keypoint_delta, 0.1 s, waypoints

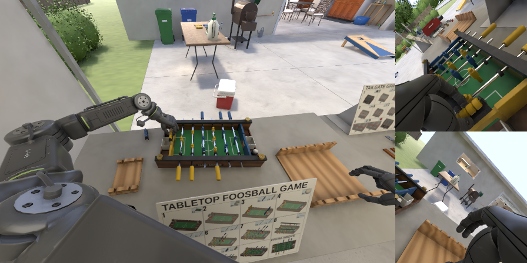R 472 391 139, 1 91 41, 2 -41 91, 46, tips 13 10 104, 20 68 105, 5 69 105, -8 34 55, -18 32 50. L -132 492 425, 0 100 -1, -100 0 -1, 9, tips 13 -28 104, 19 -50 105, 5 -50 105, -9 -36 47, -18 -35 43. Base. Camera 609, 0 75 66, 100 0 0

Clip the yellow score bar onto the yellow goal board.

R499499499501502497501498505t500500500i500500500m499500500r500500500l500500500 L501515501510501501492501501t500495498i500502499m500505497r500501501l501501500 B500500500
